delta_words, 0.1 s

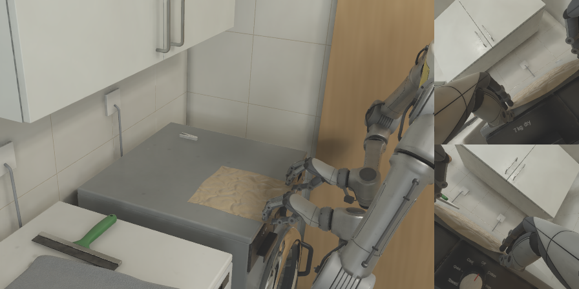R 270 775 1366, -68 67 30, -61 -74 27, 7, tips 16 37 134, 25 59 135, 6 62 135, -11 62 131. L 186 776 1173, -68 67 30, 61 74 -27, 8, tips 16 -36 134, 25 -61 136, 7 -60 136, -11 -63 131. Camera 787, 2 43 90, 100 -4 0

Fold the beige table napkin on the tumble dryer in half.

R right 2 up 4 near 1 close 7t501504500i500496500m500495500r500495500 L right 2 up 4 close 8t501495500i500506500m500506500r500505500
